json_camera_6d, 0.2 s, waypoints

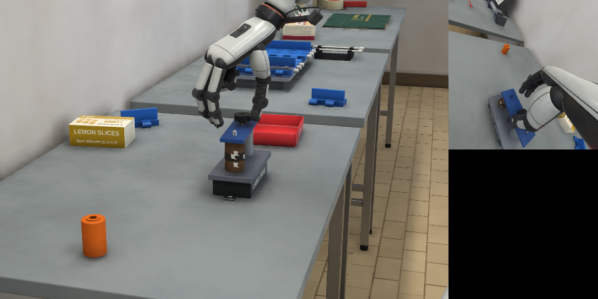R 23 -72 1507, -2 94 33, -91 12 -39, 64, tips 23 25 177, 34 110 178, 9 110 178, -14 57 94, -31 55 85. Base. Camera 1404, 0 -95 -31
{"arm": {"position": [0.023, -0.072, 1.507], "rotation": [0.405, 0.305, -0.862, -0.914, 0.118, -0.388], "gripper": 0.064, "thumb": [0.023, 0.025, 0.177], "index": [0.034, 0.110, 0.178], "middle": [0.009, 0.110, 0.178], "ring": [-0.014, 0.057, 0.094], "little": [-0.031, 0.055, 0.085]}, "base": [0.000, 0.000, 0.000]}

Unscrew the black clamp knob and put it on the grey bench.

{"arm": {"position": [0.039, -0.079, 1.535], "rotation": [0.491, 0.274, -0.827, -0.871, 0.150, -0.467], "gripper": 0.049, "thumb": [0.022, 0.035, 0.177], "index": [0.034, 0.101, 0.178], "middle": [0.009, 0.101, 0.178], "ring": [-0.014, 0.057, 0.094], "little": [-0.030, 0.055, 0.084]}, "base": [0.000, 0.000, 0.000]}
